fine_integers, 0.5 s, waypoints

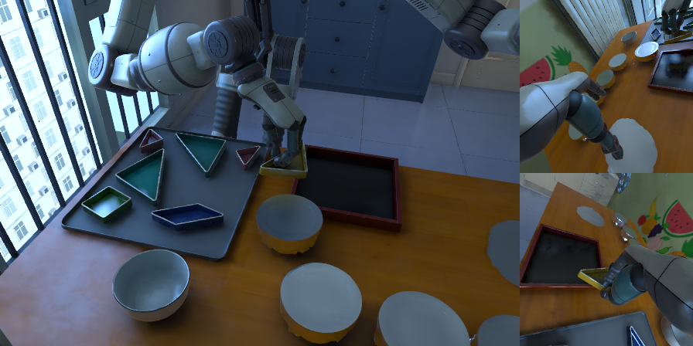R 435 262 118, -1 0 -100, 35 94 0, 0, tips 22 49 153, 30 67 154, 6 66 154. L 410 757 229, 0 0 -100, -86 51 0, 119, tips 21 13 152, 30 -130 154, 6 -130 154. Camera 1086 469 596, -74 -29 -62, -38 93 2
43496,26164,11755,-5527,-30839,-23,0,2177,4861,15258,2979,6682,15437,633,6638,15434,40954,75698,22859,15515,-27295,-20,11900,2137,1349,15195,2989,-12958,15360,575,-13008,15449

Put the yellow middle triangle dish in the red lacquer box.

41475,35714,11484,-7538,-30425,-164,0,2344,6403,14673,2904,5598,15023,661,6013,15144,41396,76063,22821,17625,-25980,-37,11900,2137,1348,15195,2989,-12957,15361,574,-13007,15449
